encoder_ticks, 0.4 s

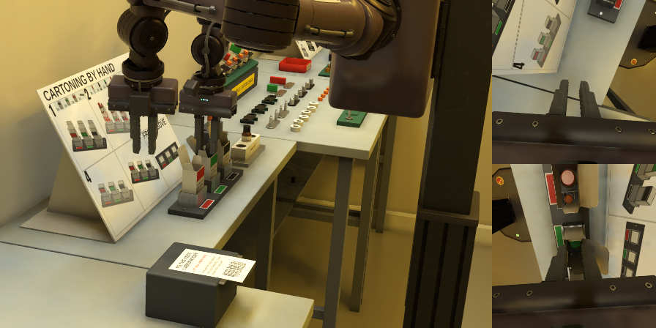R joints 108 7 -115 105 -64 12 97, 388 18 105, -1 0 -100, 100 0 -1, 19. L joints 120 74 -116 119 -81 14 57, 411 299 185, 4 -17 -98, -97 -23 0, 15. Torso joints 782. Base. Camera -101 1540 612, 24 -92 -32, -96 -27 6
3279,2128,741,3248,1321,2183,3151,19,3419,2894,731,3398,1126,2209,2698,15,782,0,0,2048

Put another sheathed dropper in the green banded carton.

3345,2198,775,3293,1282,2243,3128,23,3419,2893,732,3399,1126,2209,2701,15,782,0,0,2048
